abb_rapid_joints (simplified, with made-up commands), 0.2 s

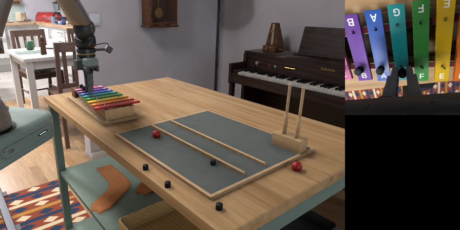R joints -41 20 36 124 -18 41 39, 164 384 890, 0 0 -100, 76 -65 0, 13. Torso joints 465. Base. Camera 776 -671 1186, -24 91 -32, 97 26 0
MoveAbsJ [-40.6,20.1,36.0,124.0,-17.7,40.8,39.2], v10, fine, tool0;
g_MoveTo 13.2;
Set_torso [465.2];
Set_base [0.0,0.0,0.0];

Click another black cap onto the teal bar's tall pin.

MoveAbsJ [-41.1,20.6,35.6,124.3,-18.2,40.1,39.9], v30, fine, tool0;
g_MoveTo 0.2;
